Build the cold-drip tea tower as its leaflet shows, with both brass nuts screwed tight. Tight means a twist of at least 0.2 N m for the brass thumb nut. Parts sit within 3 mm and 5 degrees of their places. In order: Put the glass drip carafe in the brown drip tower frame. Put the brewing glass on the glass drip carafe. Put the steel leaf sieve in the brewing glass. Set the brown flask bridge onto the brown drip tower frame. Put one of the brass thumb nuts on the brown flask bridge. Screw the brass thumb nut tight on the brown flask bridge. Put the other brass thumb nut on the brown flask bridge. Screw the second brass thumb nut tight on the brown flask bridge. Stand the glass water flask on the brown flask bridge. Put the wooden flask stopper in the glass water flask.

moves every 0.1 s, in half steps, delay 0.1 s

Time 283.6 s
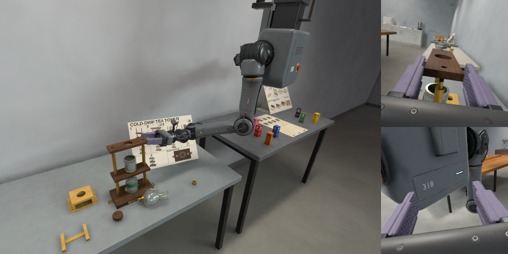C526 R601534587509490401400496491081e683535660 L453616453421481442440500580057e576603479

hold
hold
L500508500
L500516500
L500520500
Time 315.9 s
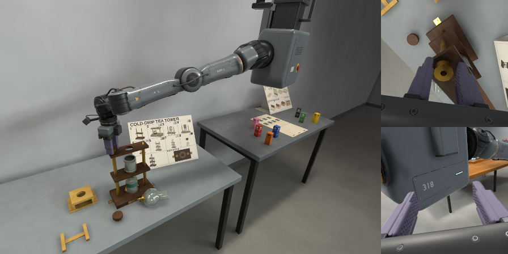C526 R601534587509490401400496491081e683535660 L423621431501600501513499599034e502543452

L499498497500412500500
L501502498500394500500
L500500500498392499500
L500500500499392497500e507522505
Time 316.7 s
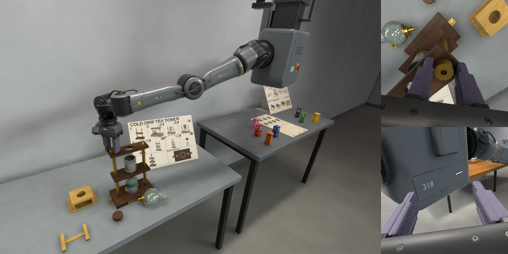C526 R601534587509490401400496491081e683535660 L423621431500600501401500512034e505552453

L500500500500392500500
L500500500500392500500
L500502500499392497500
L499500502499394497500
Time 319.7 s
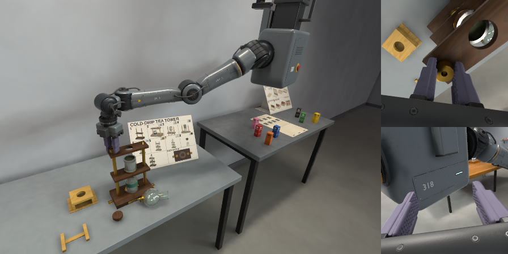C526 R601534587509490401400496491081e683535660 L423621431501600500588500452026e505562465

L501500498500606500500
L499500497500608500500
L498500499500608500500
L498500499500608500500
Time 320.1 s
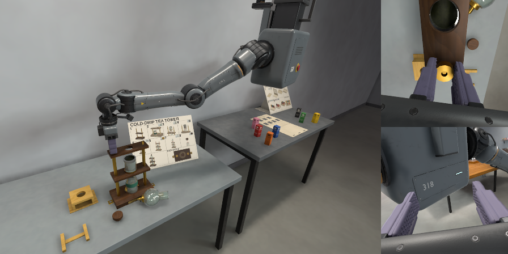C526 R601534587509490401400496491081e683535660 L424621431501600500525500403026e508564462

L498500499500608500500
L498500499500608500500
L498500499500608500500
L498500499500606500500
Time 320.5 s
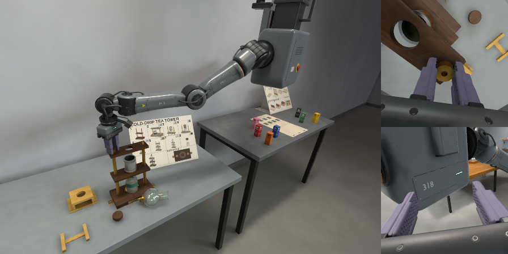C526 R601534587509490401400496491081e683535660 L423621430501600499445500416026e508563459

L498500499500602500500
L497500501500586500500
L497500501500568500500
L500500500502558501500
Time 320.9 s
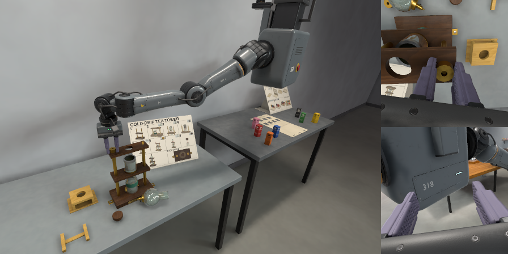C526 R601534587509490401400496491081e683535660 L423621430500600499406500465026e507559456

L501500498502554501500
L498500499500554500500
L498500499499554502500
L499500502499554502500
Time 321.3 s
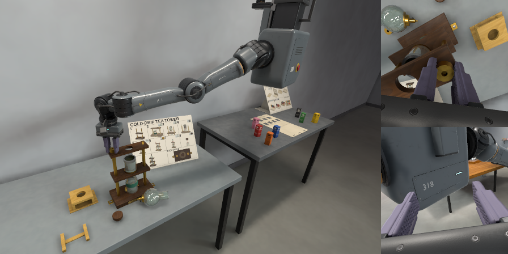C526 R601534587509490401400496491081e683535660 L423621430500600499401500513025e505553453

L499500502500552500500
L500500500500534500500
L500500500500514500500
hold
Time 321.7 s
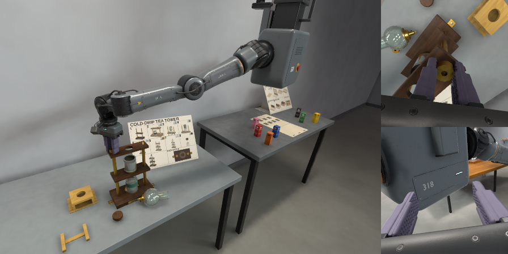C526 R601534587509490401400496491081e683535660 L423621430499600499408500540025e505551453

hold
L500500500500502500515
hold
hold
hold
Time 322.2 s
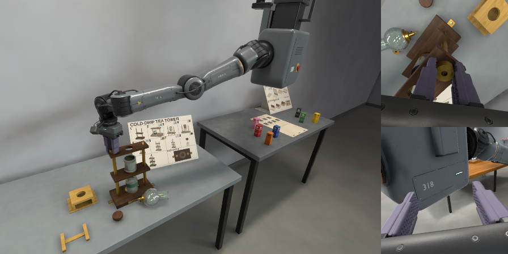C526 R601534587509490401400496491081e683535660 L423621431499600499409500541040e505551453

hold
hold
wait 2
L500476500
L501454498499496502500
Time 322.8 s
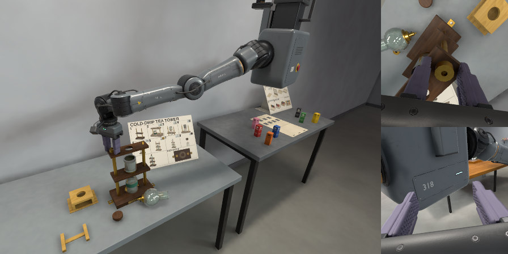C526 R601534587509490401400496491081e683535660 L423620431500600500409500541040e504551452

L506454483494476506500
L519470466486452510500
L530496453482432515500e542574500
L536520447482418521497
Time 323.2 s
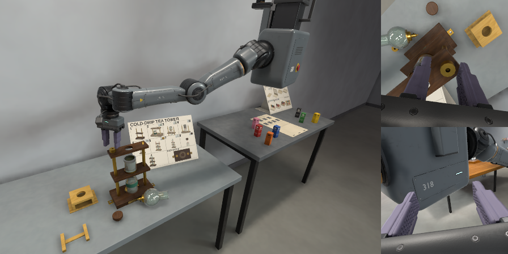C526 R601534587509490401400496491081e683535660 L425612425494599491402496517040e507555452

L551540453487412525500
L562550463492414527500
L573562482500422523500
L580568497508430520500
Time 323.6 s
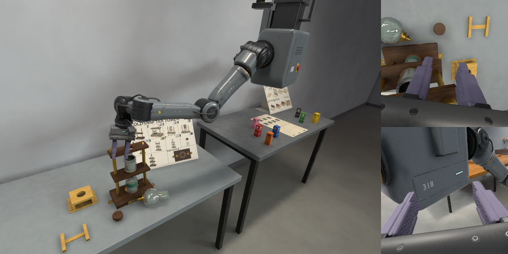C526 R601534587509490401400496491081e683535660 L437621416486596477414477455037e523576452

L581570510513434517500
L580570519516434514500
L573570527519426511500
L564568534522416510500
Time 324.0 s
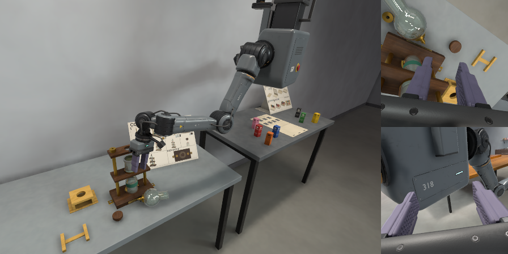C526 R601534587510490401400496491081e683535660 L455637419486597480452475416037e542592459

L553560536522410510500
L542554537521406508500
L532548535519406505500
L525542537518406502500
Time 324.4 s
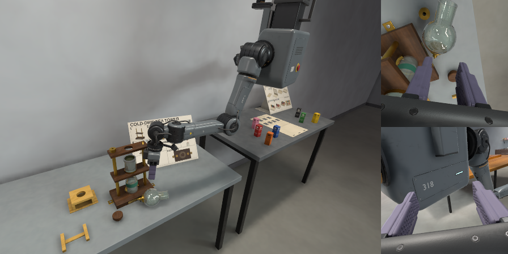C526 R601534587510490401400496491081e683535660 L467650427491599488521490403037e553598469

L525542537517406500500
L523546536514406497500
L523554536512406496500
L520560533510414495500
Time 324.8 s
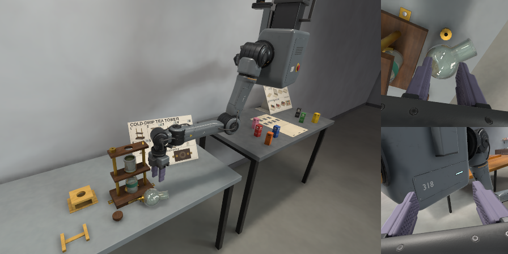C526 R601534587509490401400496491081e683535660 L473662436498600497586500450037e555600476

L515558524508442496500
L507550511503474499500
L501528503500492500500
L500508500
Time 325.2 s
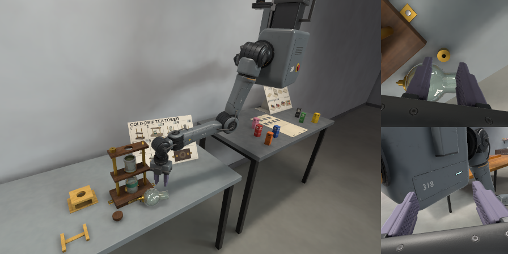C526 R601534587509490401400496491081e683535660 L475672439500600500597500476037e554600479

hold
hold
L500516500
L500532500
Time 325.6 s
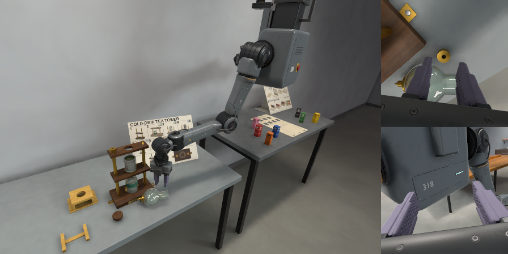C526 R601534587509490401400496491081e683535660 L475674439500600500597500476037e554600479

L500538500500502500500
L501540498
L501540498
L500538500500502500500
